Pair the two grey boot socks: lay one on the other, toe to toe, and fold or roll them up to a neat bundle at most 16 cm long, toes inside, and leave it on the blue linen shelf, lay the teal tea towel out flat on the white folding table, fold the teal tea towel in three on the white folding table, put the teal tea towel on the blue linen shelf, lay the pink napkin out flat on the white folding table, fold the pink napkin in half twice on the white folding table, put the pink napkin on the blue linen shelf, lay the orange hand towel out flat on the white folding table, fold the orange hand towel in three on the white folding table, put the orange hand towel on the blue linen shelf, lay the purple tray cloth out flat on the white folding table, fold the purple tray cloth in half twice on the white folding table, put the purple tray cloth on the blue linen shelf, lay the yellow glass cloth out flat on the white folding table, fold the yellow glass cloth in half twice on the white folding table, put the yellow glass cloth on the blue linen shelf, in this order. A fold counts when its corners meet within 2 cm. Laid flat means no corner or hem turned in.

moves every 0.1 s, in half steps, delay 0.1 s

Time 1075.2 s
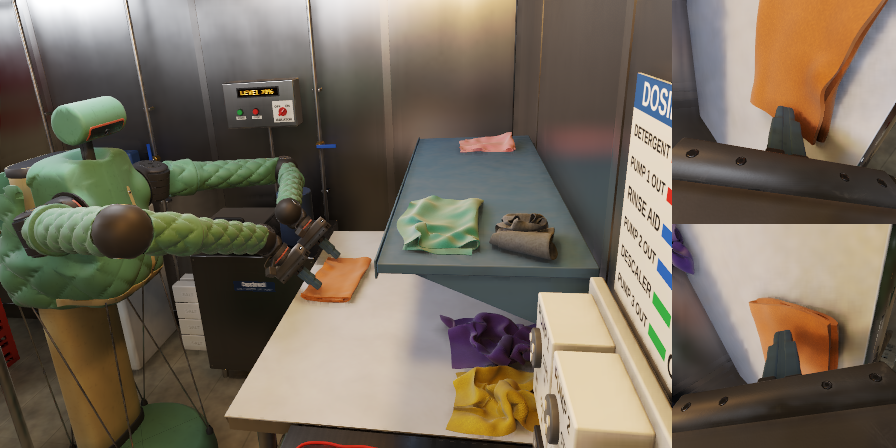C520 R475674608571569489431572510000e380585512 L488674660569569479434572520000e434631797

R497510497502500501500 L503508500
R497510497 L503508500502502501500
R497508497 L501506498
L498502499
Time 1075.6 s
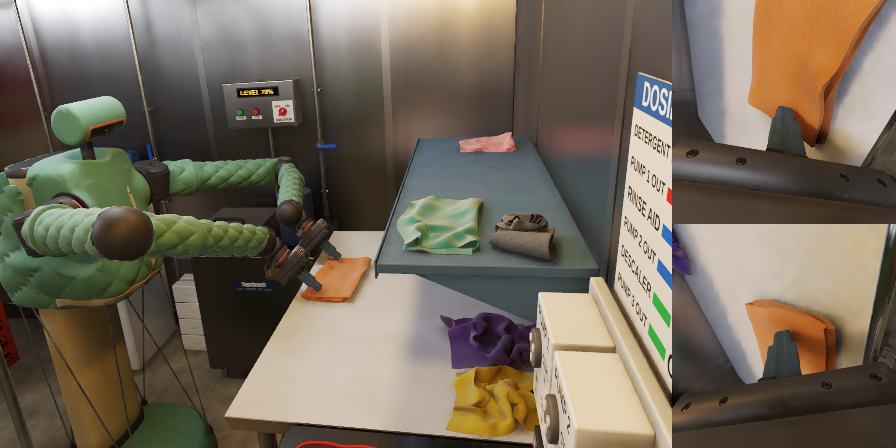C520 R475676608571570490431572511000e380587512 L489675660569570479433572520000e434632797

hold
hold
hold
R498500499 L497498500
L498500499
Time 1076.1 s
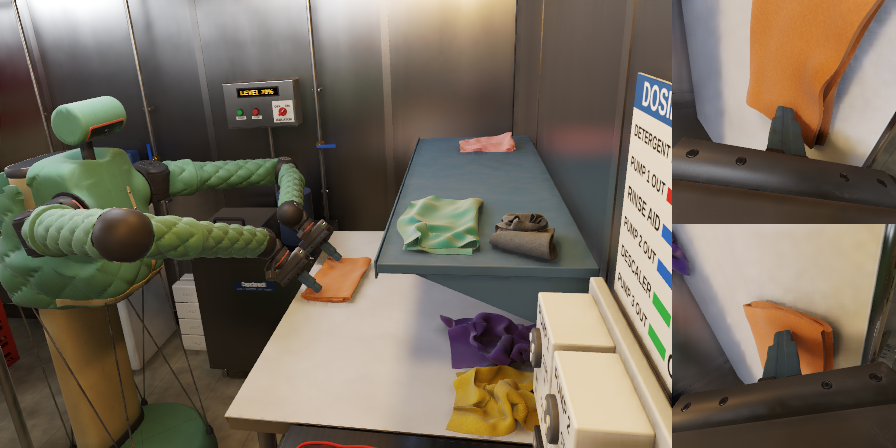C520 R475676608571570490431572511000e380587512 L489676660568570479433572521000e434632797

R497500500 L498500499
R497500500
L497500500
R497500497
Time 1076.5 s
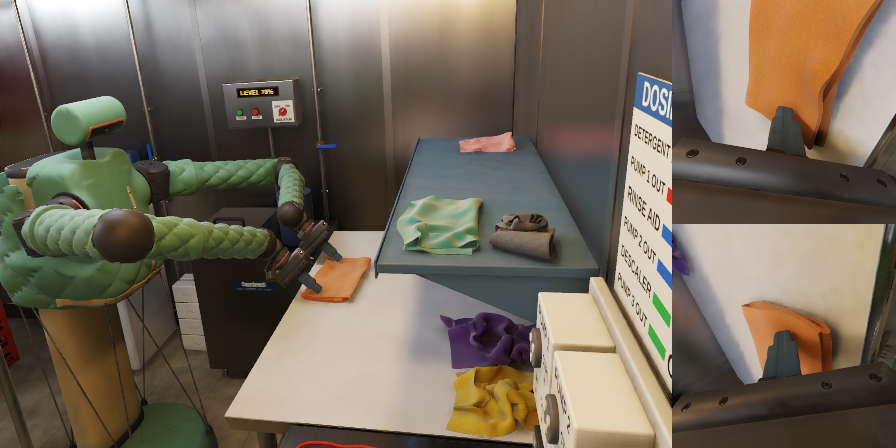C520 R475677608571570490431572511000e380588512 L489677661568570479433572521000e434632797

R496502499 L496500499
R494502500 L493500499
R492500501 L489500501
R489498501 L487500502
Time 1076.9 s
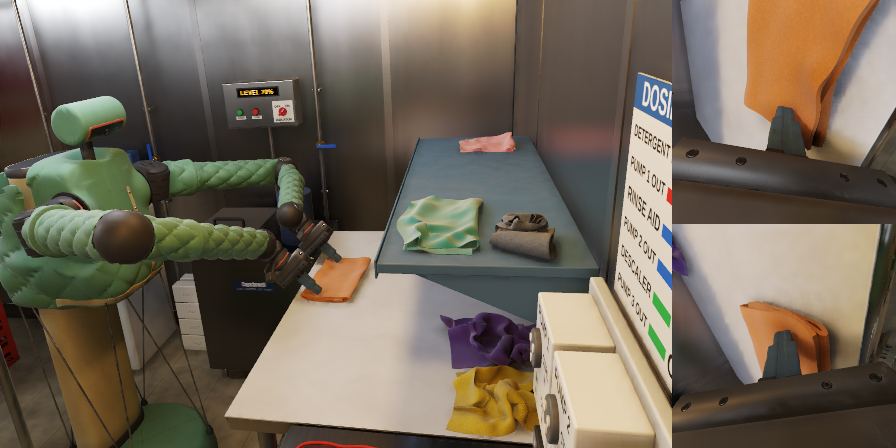C520 R474678608571570490431572511000e380588512 L489677661569570479434572521000e434632797

R486498501 L485500503
R486500501 L482498506
R483500501 L479498506
R482500503 L476500506
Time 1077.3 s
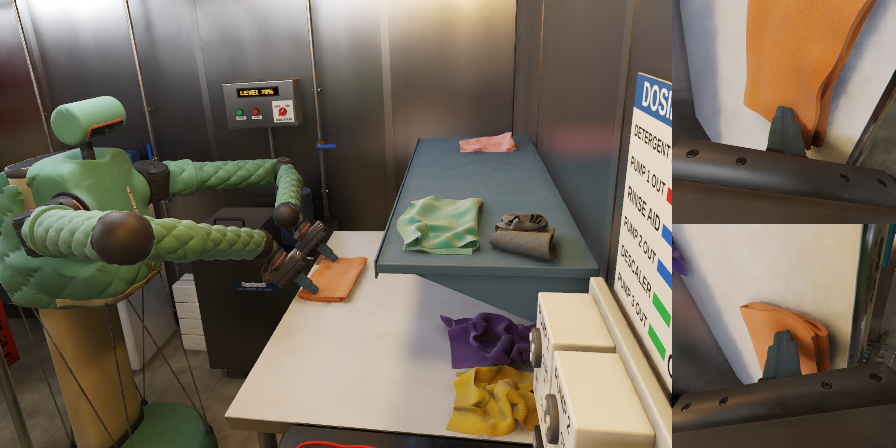C520 R472678608571570490431572511000e380589511 L486677662569570479434572521000e433633798

R482498503 L476500506
R479498503 L476498506
R479500503 L474498506
R479500503 L472500508
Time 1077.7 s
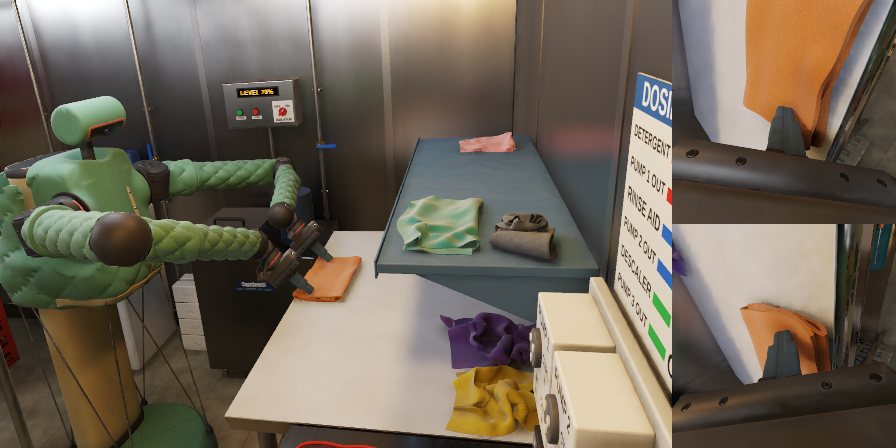C520 R468678609571570490431572511000e379589510 L481678663569570479434572521000e432633800

R479498503 L475500508
R479500503499500502500 L475498508
R480500502 L475498508
R482498500 L478500507
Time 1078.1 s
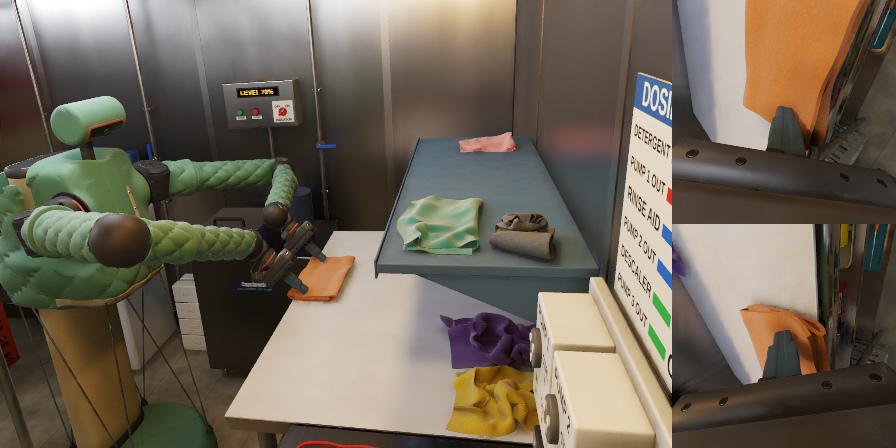C520 R464678610571570489431572510000e379589510 L476678665569569479434572521000e430634802

R482500500 L479500506
R483500501 L480498504
R487500500 L483498504
R488500498 L488500505
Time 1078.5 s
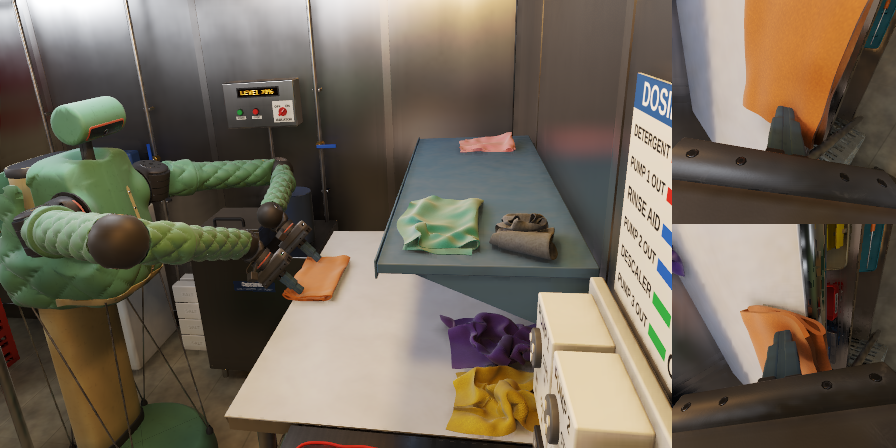C520 R461678611571570489431572510000e378590510 L472678666569569479434572521000e429634803

R490500499 L490500505
L493498502
hold
hold
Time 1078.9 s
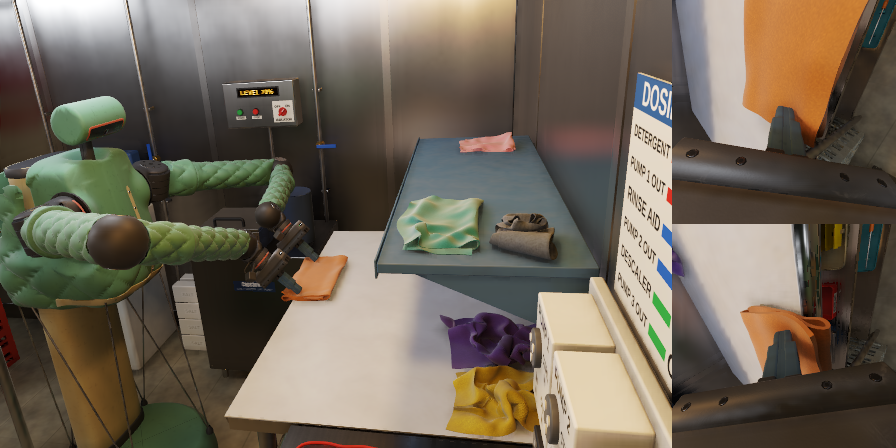C520 R460678611571570489431572510000e378590509 L470678667569570478434572521000e428634804

hold
R497486497500500500514 L497488500500500500514
R495476496501500498510 L496476502498500499510
R494470498500502497500 L495468503
R493472502500502497504 L492470501500498497504
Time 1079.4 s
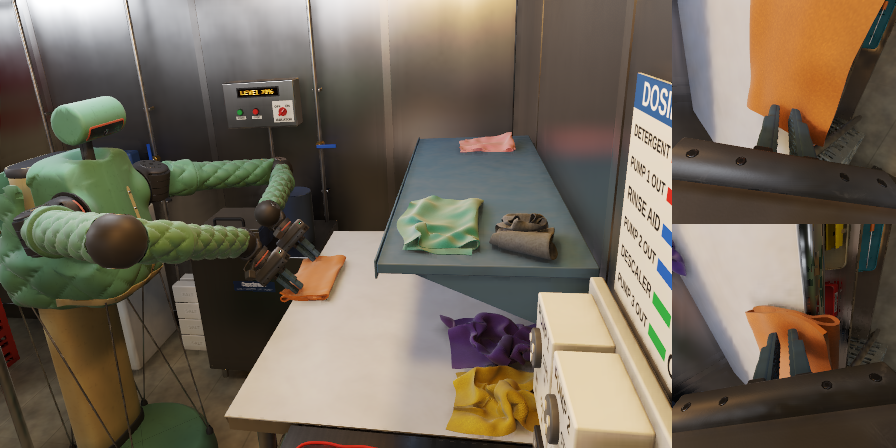C520 R459676611571570490431572510014e377589509 L470676667569569478434572520014e428633805

R486478507500500497500 L486480501
R476490506500500497517e503498503 L479492503500500497513
R468498510498500496500 L468496507498500496500
R459498515498500496511 L460494510498500496518
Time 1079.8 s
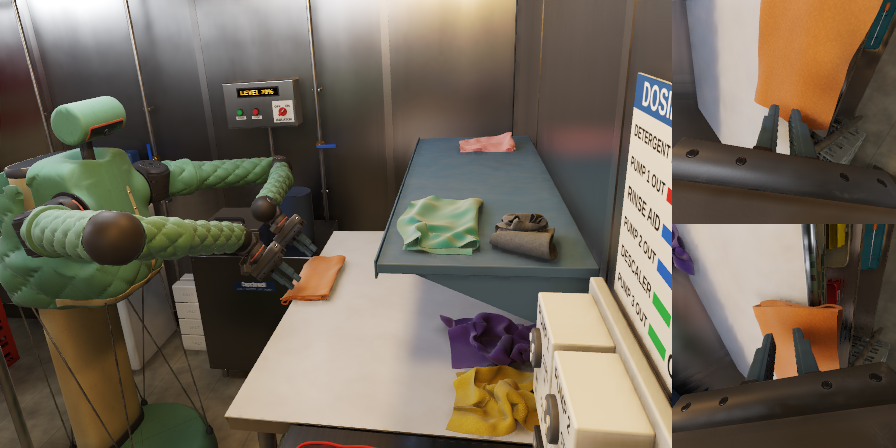C520 R457672612572568489433573511027e377587509 L467672668570568478435573520020e427632806

R454498516498500496500 L457496511498500496500
R456496515500500497512e508506506 L462498507500498497512
R466498513501500496500 L471500507500498497500
R479498509500500494515 L478500505500500497515
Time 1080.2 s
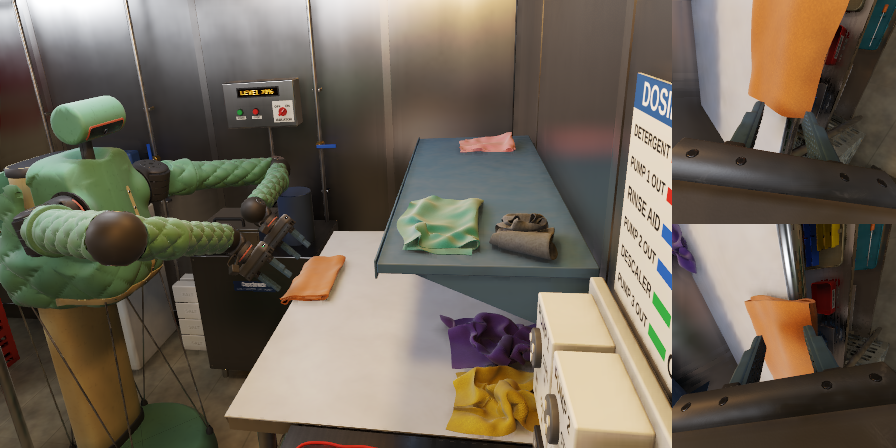C520 R448672615574566488435575510050e378588509 L459672670572566478437575518050e426633808

R489508504 L489508501500500494500
R497518500500502497517 L497516495500500494517
R503530497500502497500 L502528494
R507536498498500496508e513530506 L505534497500500497508e500514497
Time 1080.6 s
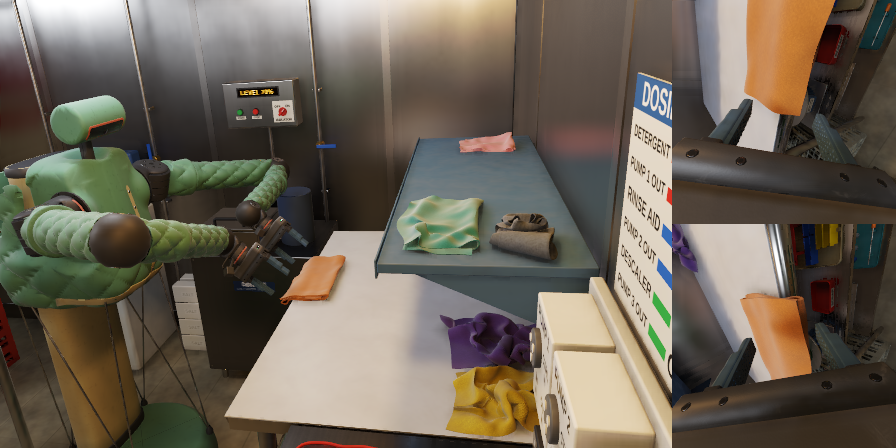C520 R445674617576564488437577510082e379590510 L457674671574563478439577518082e425635808

R508532497 L507532498
R508524497500500497500 L510526498500500497500
R516514493 L518516494498500499500
R526506491e503506503 L526506491
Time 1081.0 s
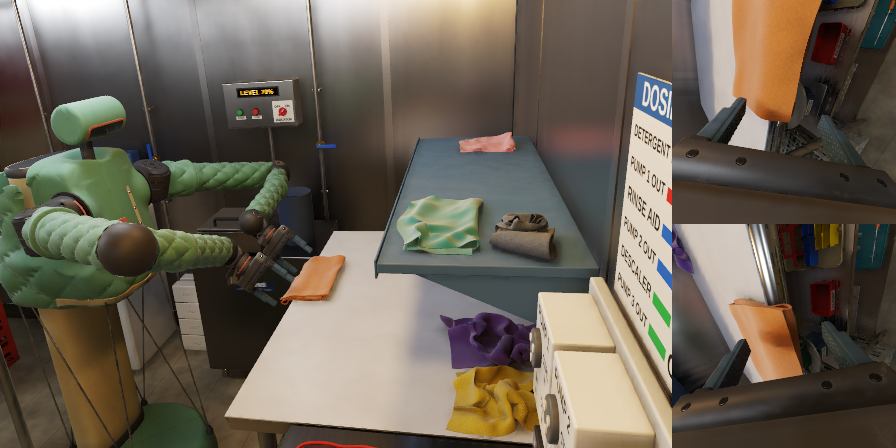C520 R448681616577562487439578509090e381596511 L459681670575562477440578518090e425638808

R536502489 L534500487
R540500487 L536498486
R532500488 L532498488
R519496490501500498493e502498501 L522496490501500498493
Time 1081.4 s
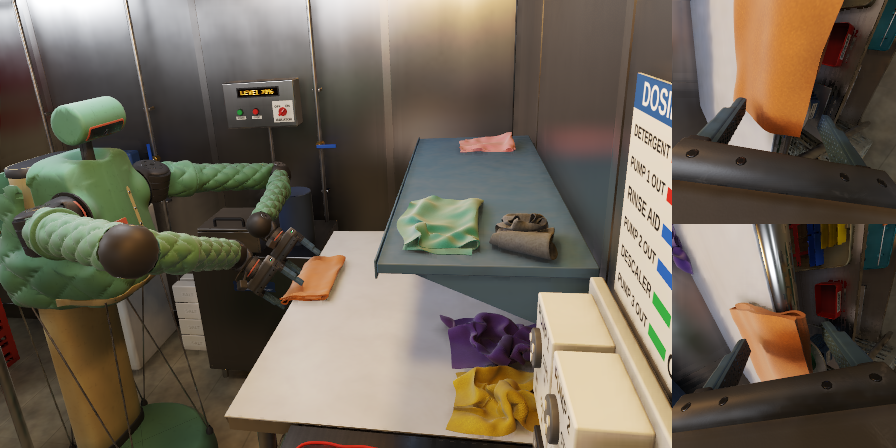C520 R455683614577562487439578509090e382596511 L466683668575562477440578517090e426639806

R507490495 L510490495500500497500
R497482497500500497479 L498482499498500496479
R488478498498500496500 L489478501498500496500
R487474500498500493486 L487474500500500494486
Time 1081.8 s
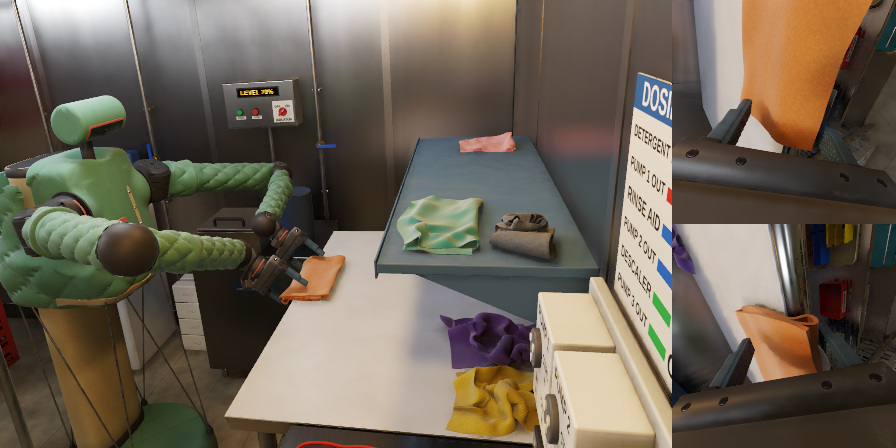C520 R458681613578561488439579510070e381595511 L469681667576561477441579517069e427638805

R486476501500500494500 L489476501500500494500
R489482501500500494488 L490482502498500496488
R492490501 L490490502498500496500
R490498502500500497488 L489496501500500497488
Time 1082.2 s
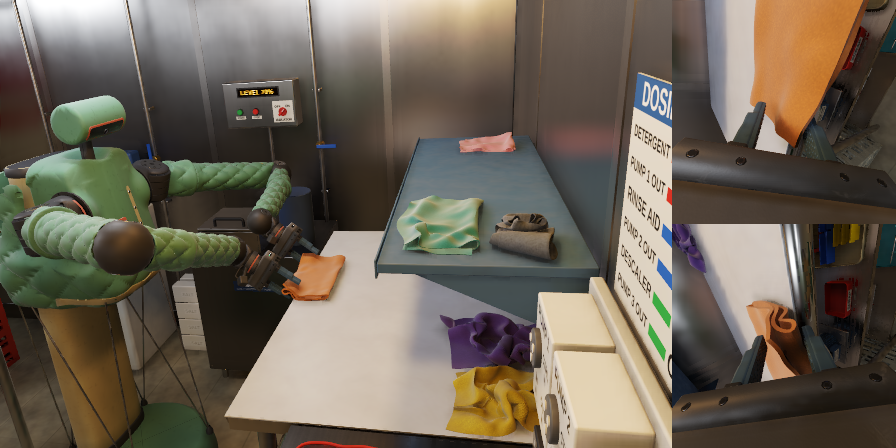C520 R456677613581558487443582509044e380593510 L467677668578558476444581516043e426638806

R490504502 L489502501
R490506499500500497490 L489506501500500497489e503502497
R491506498500500497489 L490506499
R491504498500500500490 L493502499498500499490
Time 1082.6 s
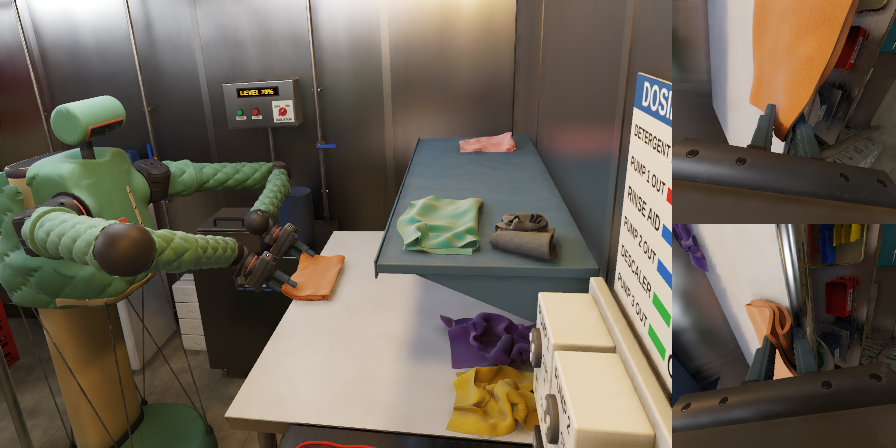C520 R454678613582556487444583509022e380595510 L466678668579557476446582516021e426638806

R490504499500500500490 L492502501500500500490
R490504499500500500494 L493504502500500500494
R493504499500500500494e505502504 L494502500500500500494
L494502500500500500494
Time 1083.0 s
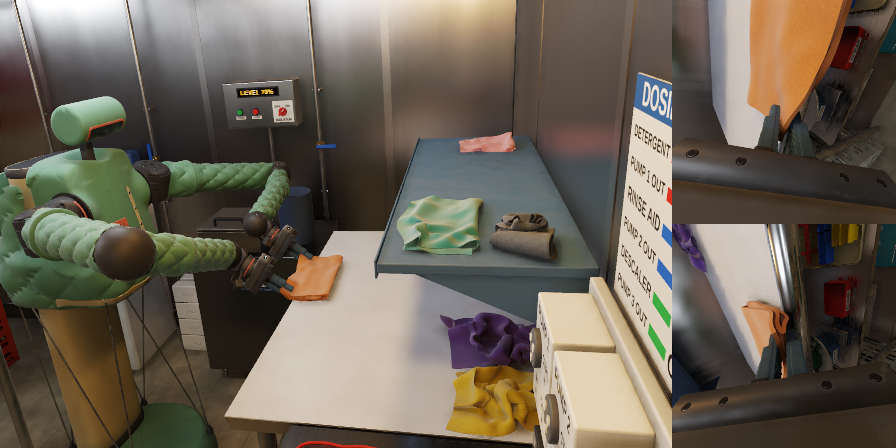C520 R453679613582556487444583509008e380596510 L464679668579556476446583515012e425639807

R496500499 L496502499502500501495
L496500499502500501495
hold
R498498499
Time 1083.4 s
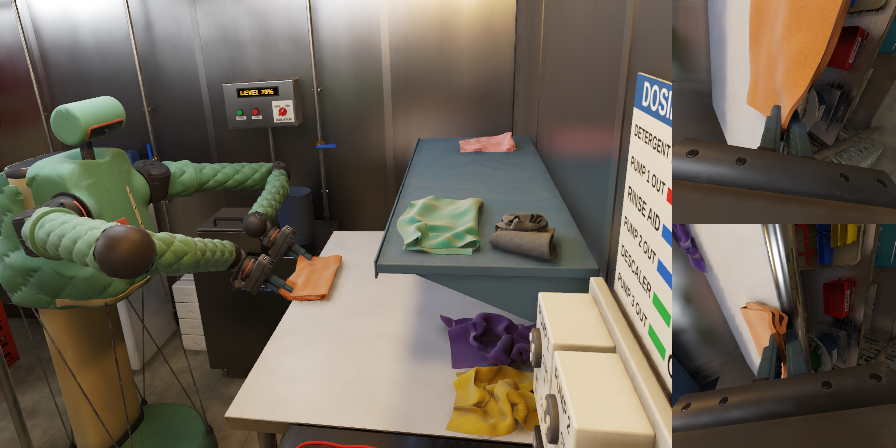C520 R452680613582556487444583509008e380596510 L464679669579556476446583515009e425639807

L498500499
hold
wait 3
R500488500 L498490499
R501476498 L501480498
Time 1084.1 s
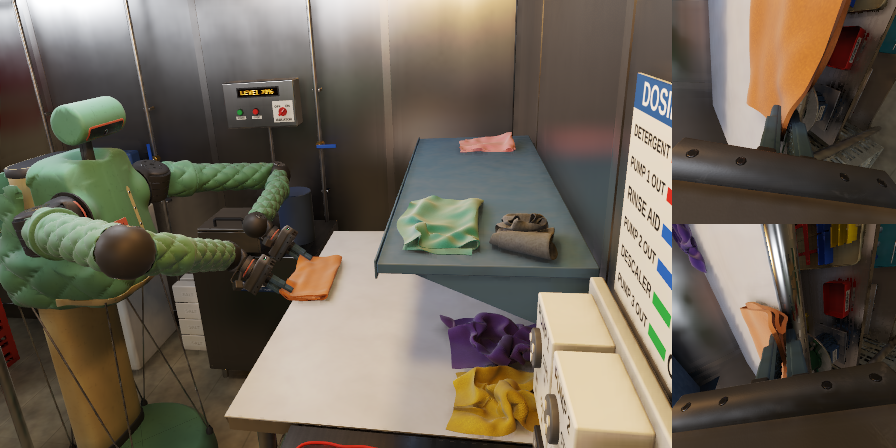C520 R452680613582556487444583509008e380596510 L464679669579556476446583515009e425639807

R505462497500498503500 L505466497503500503500
R507452495 L510454495502500504500
R505444494500500503500e488460498 L511448493502502504500
R505444494499500504500 L508452497502502504500
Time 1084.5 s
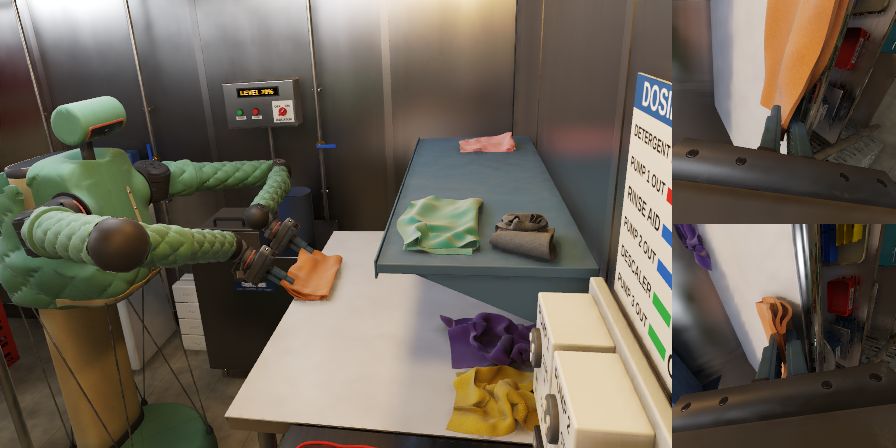C520 R454672613581558488443582509007e378591509 L466672668578558476444581516009e426636806

R508444499499500504500 L508450497502500504500
R513448503502500504500 L511450496
R516446503502500504500e493466505 L515446497502500504500
R516444500500500506500 L517444499503500505500e511470493
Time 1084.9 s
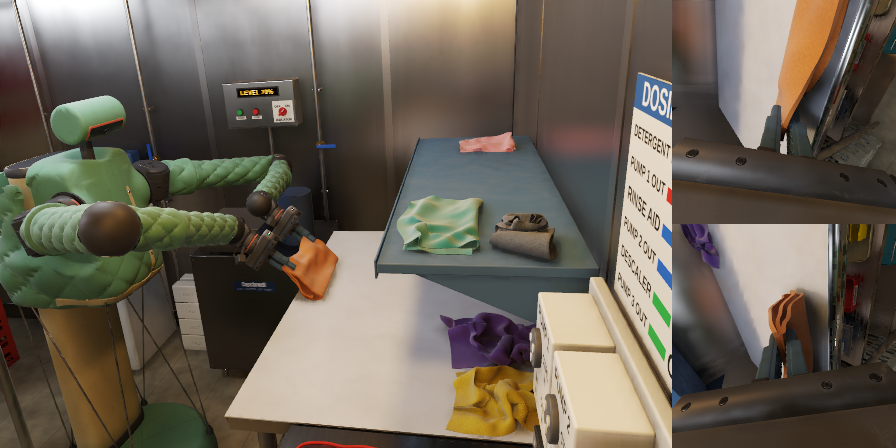C520 R457660613579561488440579509007e376583509 L469662667576560477442580517009e428630806

R516440503 L516442503503500505500
R519438506499500504500 L515438507502500504500
R516442506500500506500e498466512 L513438509502500504500
R513442506500498506500 L512440508502500507500
